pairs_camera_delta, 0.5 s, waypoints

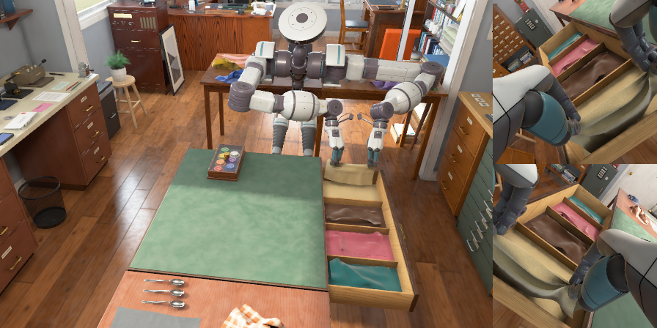R 429 -13 1874, -1 85 52, -2 52 -85, 0, tips 22 53 151, 25 71 154, 6 66 152. L 596 -6 1857, 0 86 51, 23 -50 83, 0, tips 20 -54 151, 25 -70 154, 5 -65 153. Base. Camera 1849, 0 -84 -55

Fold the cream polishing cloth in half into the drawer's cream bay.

R: position x=+2 y=+18 z=+13 thumb thumb_x=+4 thumb_y=+29 thumb_z=-14 index index_x=+4 index_y=-25 index_z=-11 middle middle_x=+0 middle_y=-7 middle_z=-4 | L: position x=+1 y=+20 z=+10 thumb thumb_x=+6 thumb_y=-30 thumb_z=-15 index index_x=+4 index_y=+24 index_z=-10 middle middle_x=+1 middle_y=+9 middle_z=-5 | base forward=+0 left=+0 turn_left=+0.0
